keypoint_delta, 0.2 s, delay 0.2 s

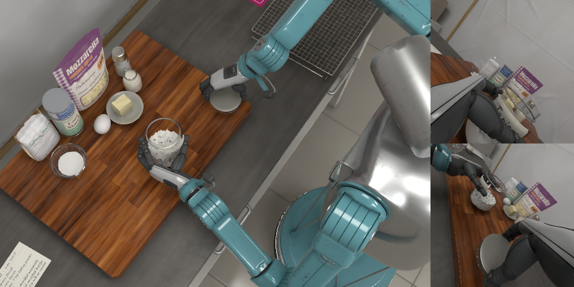R 28 1286 660, 1 100 0, -100 1 1, 79, tips 14 -2 124, 21 92 126, 4 92 125. L -132 1265 523, -10 8 99, 99 0 10, 95, tips 16 14 122, 21 -100 126, 3 -93 127. Camera 1395, 0 93 38, 100 0 0

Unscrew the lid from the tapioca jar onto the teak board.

R492546495483500500513499500t503547495i499466496m501483498 L473508480484501499513500502t501464502i500531502m500519498
